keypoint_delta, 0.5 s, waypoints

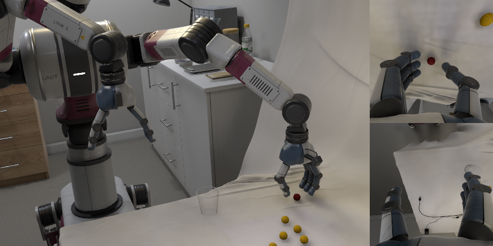R -192 376 1033, 0 100 0, 95 0 31, 126, tips 0 -75 145, 23 74 147, 0 74 147, -23 74 147. L 267 585 1095, 0 100 0, -95 0 -31, 44, tips 0 32 145, 23 -31 147, 0 -31 147, -23 -31 147. Camera 622, -3 32 95, 100 8 0

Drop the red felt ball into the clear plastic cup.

R500500500 L499515500497501499505501502t500500500i500500500m500500500r500500500
